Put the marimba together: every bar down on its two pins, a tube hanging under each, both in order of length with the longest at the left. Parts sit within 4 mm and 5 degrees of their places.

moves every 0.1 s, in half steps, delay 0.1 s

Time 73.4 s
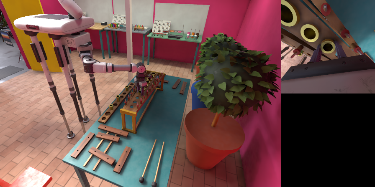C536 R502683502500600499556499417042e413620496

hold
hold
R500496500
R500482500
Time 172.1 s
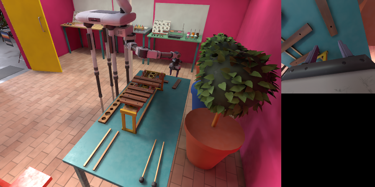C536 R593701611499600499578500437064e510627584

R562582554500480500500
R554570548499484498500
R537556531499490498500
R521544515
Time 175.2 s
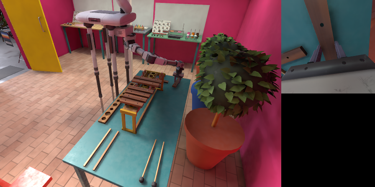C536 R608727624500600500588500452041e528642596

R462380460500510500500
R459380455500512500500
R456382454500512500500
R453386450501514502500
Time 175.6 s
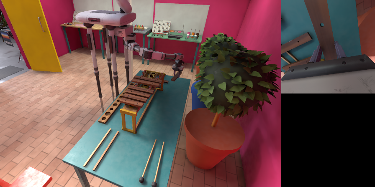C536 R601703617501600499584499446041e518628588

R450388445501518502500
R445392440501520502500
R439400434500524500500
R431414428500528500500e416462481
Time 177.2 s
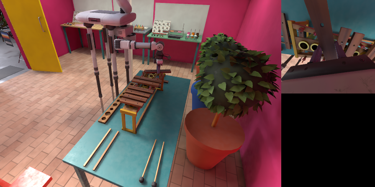C536 R538659551500600499502499400041e454606581

R410512404500536500500
R412512406500532500500
R415512409498528501500
R428512424498522501500
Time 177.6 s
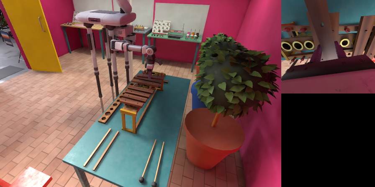C536 R519661531500600500476500403041e447608583

R445512442498514501500
R467516463500508500500
R485520481
R497516495
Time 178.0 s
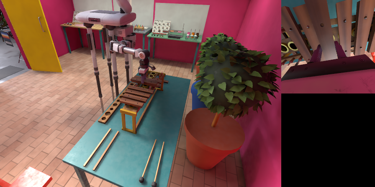C536 R507664518500600499465499406041e445611582

hold
hold
hold
R498504501498500501500
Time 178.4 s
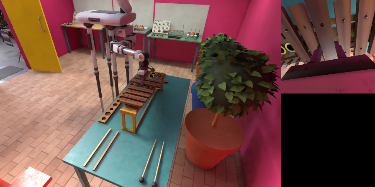C536 R507666517500600499465499406041e445612582

R497508503498500499500
R497512503
R498512501499502498500
R500514500
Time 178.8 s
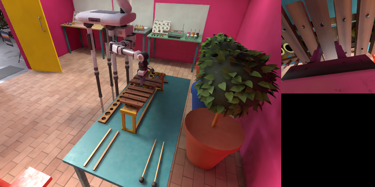C536 R506668518501600498465499406041e443612583

R500514500
R500516500
R500520500
R500522500
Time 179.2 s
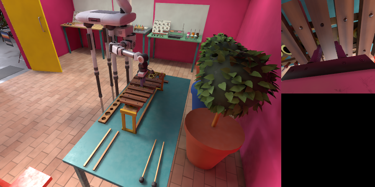C536 R506671518501600498464499407041e443614582

R500520500
R500510500
hold
hold
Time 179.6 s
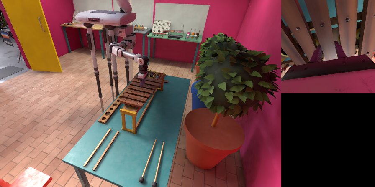C536 R506675518501600498464499407041e443616582

R500502500499500498514
R500502500499500498508
hold
hold
R500488500
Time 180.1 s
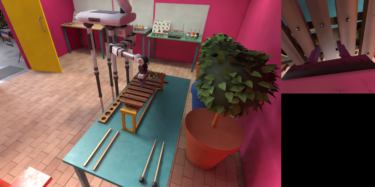C536 R506675518501600498464499407055e442616582

R500466500
R500448500
R500442500
R500456500
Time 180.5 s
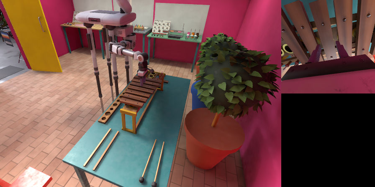C536 R506667518501600498464499407049e443613583

R502476499
hold
R500500500
hold
B496500500
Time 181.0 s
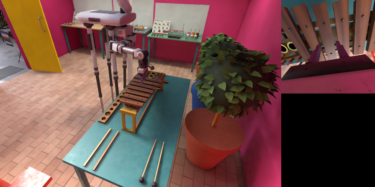C536 R506663518501600498464499407049e443610583

B486500500
B471500501
B456500501
B445500501
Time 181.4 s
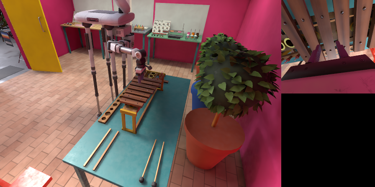C536 R500663520501600498464499407049e438610585

B439501501
B439501501
B443501501
B452500501
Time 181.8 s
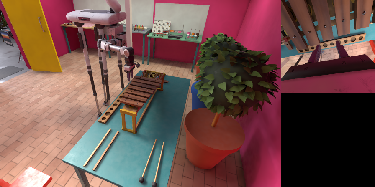C536 R476663530501600498464499407049e416610594

B464500501
B480500501
hold
hold
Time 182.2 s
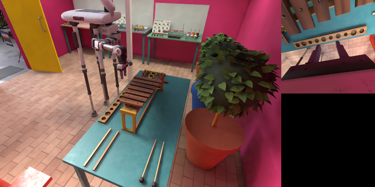C536 R464663535502600498464499407049e401610600

hold
hold
hold
hold
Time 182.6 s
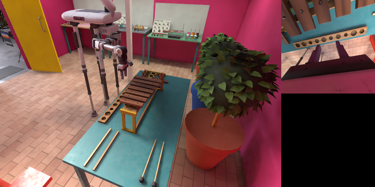C536 R465663535501600498465499407049e402610599

hold
R503490505
R506482515
R515490531
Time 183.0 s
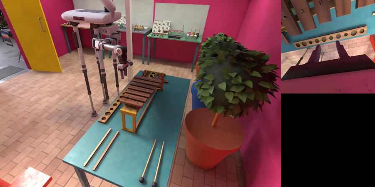C536 R466662535501600498465499407049e402610600

R524510551500500500540
R539526576500500500540
R549534597500500500540
R556538609501500502540
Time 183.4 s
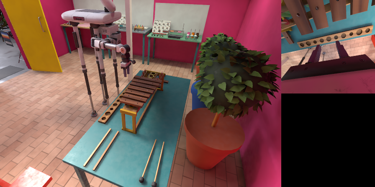C536 R472664548501600498465498406052e399609601

R557542613502502501540
R558544615502502499533
R556544615
R556542615
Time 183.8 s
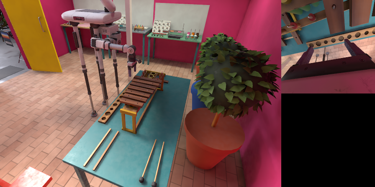C536 R484673571501600498464498407107e398609601

R557542613
R557542613502500501500
R558544615
R558542615
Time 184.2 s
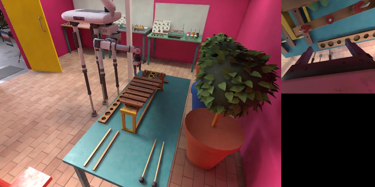C536 R495682595500600499463499407107e405610598

R558544615e578520481
R555542612500502500500e585522483
R551542606
R545536589
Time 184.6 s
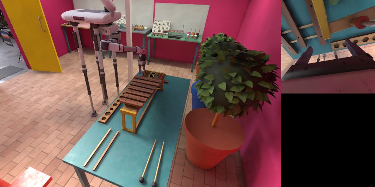C536 R507691618500600498463499407107e421613595

R535532567
R519530540
R509532518
R503520505
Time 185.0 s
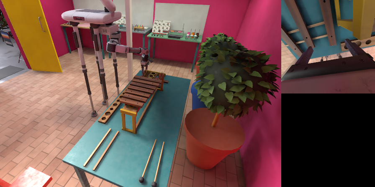C536 R513698630500600499463499407107e435616594

R500508500
hold
hold
hold
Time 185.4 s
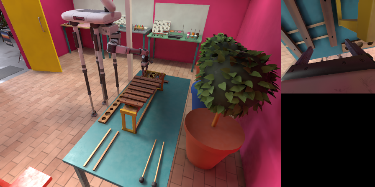C536 R513700631500600499463499407107e436618594

hold
R501500498
hold
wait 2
R502482499
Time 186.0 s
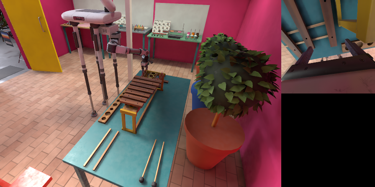C536 R514700630500600499463499407107e436618594

R506460498500500500478
R511434495
R517418493
R522416490
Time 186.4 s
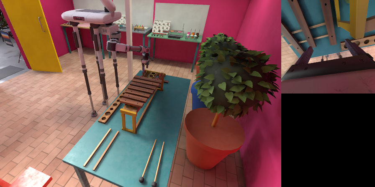C536 R515690630500600499463499407107e436614594

R526426489
R530454488
R536484486
R539514483
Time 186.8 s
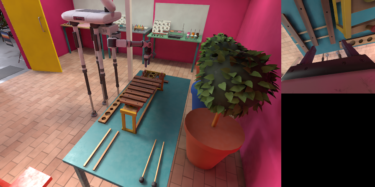C536 R521677627500600499462499407085e437607596

R539532483
R526540489
R510536497
R500522500500500500500
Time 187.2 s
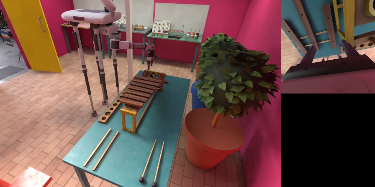C536 R527684624500600499463499407085e444610596

hold
hold
hold
R498518501502500499506
R499538502
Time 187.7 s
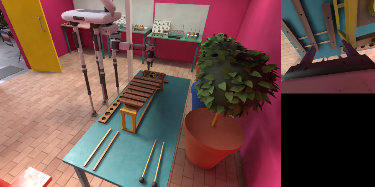C536 R527685624500600499463499407085e444612596

R499556502
R500562500
R500568500499500498497e507540496
R500568500e510542497
